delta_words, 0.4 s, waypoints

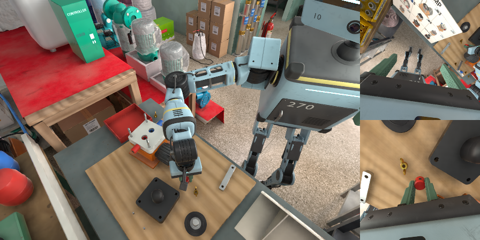R -1 715 328, 1 100 0, -99 1 -15, 25. L 414 293 241, 0 100 0, -96 0 28, 110. Base. Camera 772, -3 74 67, 100 3 0

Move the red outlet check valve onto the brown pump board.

R down 22 near 2 ccw 2 close 24 L up 1 away 1 tipaway 0 B500500500
